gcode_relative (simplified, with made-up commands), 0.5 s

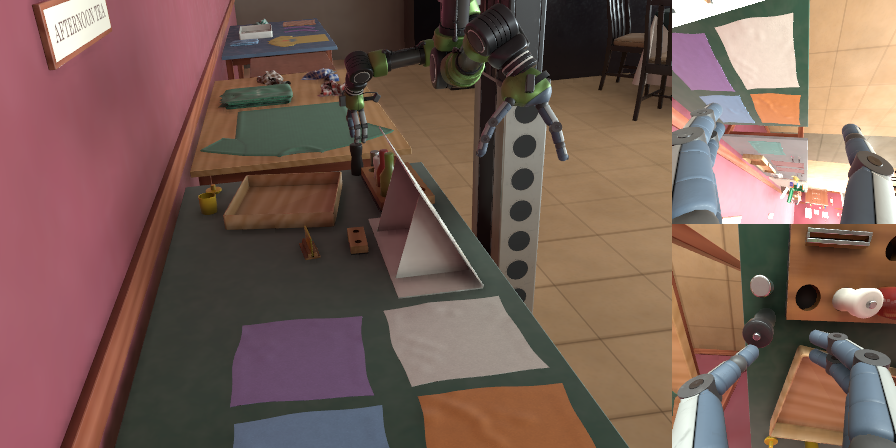R 269 -277 142, -1 2 -100, -17 98 3, 55, tips 0 -37 145, 12 36 147, -12 35 146. L 66 556 343, 19 42 -89, -97 23 -9, 126, tips 0 75 145, 12 -74 147, -12 -74 147. Base. Camera 511 1633 743, -7 -90 -42, -99 11 -7

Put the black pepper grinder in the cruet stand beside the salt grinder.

T1 G91 G1 X-2.1 Y-23.9 Z-2.7 A0.3 B0.6 C-17.8 S55.7
T2 G91 G1 X0.3 Y0.1 Z-0.1
